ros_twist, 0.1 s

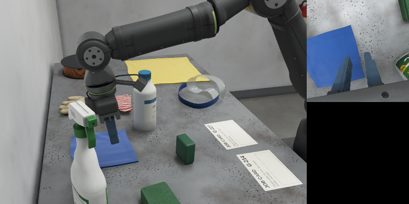R 649 -16 103, -14 -1 -99, -4 100 0, 25. Camera 708 641 528, -21 -87 -45, -97 24 1

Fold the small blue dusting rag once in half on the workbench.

twist: {linear: {x: 0.061, y: -0.050, z: -0.142}, angular: {x: 0.00, y: 0.00, z: 0.00}}
gripper: {position: 0.025}
